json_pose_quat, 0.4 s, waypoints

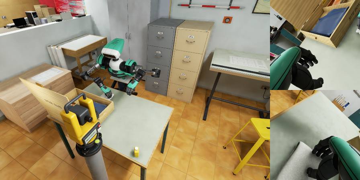R 426 94 826, -1 3 -100, 0 100 3, 39, tips 15 20 124, 21 74 125, 4 74 125, -12 75 122, -28 77 109. L 455 409 1003, 3 -2 -100, -88 47 -3, 41, tips 15 -19 124, 21 -74 125, 4 -75 125, -12 -75 122, -28 -78 109. Base. Camera 1440 989 1862, -71 -39 -59, -47 88 -1
{"right": {"position": [0.426, 0.094, 0.826], "rotation": [0.004, 0.000, -1.000, -0.014], "gripper": 0.039, "thumb": [0.015, 0.020, 0.124], "index": [0.021, 0.074, 0.125], "middle": [0.004, 0.074, 0.125], "ring": [-0.012, 0.075, 0.122], "little": [-0.028, 0.077, 0.109]}, "left": {"position": [0.455, 0.409, 1.003], "rotation": [0.008, -0.514, 0.858, -0.015], "gripper": 0.041, "thumb": [0.015, -0.019, 0.124], "index": [0.021, -0.074, 0.125], "middle": [0.004, -0.075, 0.125], "ring": [-0.012, -0.075, 0.122], "little": [-0.028, -0.078, 0.109]}, "base": [0.000, 0.000, 0.000]}

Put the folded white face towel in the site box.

{"right": {"position": [0.426, 0.094, 0.812], "rotation": [0.002, 0.000, -1.000, -0.015], "gripper": 0.040}, "left": {"middle": [0.004, -0.076, 0.125], "ring": [-0.012, -0.076, 0.122], "little": [-0.028, -0.077, 0.109]}}
